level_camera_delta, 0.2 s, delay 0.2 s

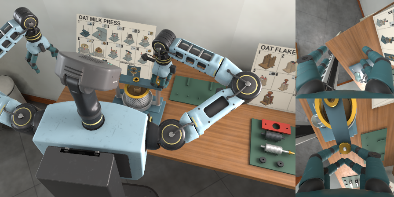R 43 837 707, -1 100 0, 48 1 88, 22, tips 19 -18 130, 19 19 131, -19 5 126, -19 -6 126. L -455 813 814, 0 100 0, 71 0 70, 84, tips 18 50 131, 19 -50 131, -19 -50 131, -19 50 131. Base. Camera 1083, -1 80 60, 100 2 0

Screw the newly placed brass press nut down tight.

R484499492500626501485t500518493i500471487m500487493r500513492 L500500500500500500499t500500500i500500501m500500500r500500500 B500500500
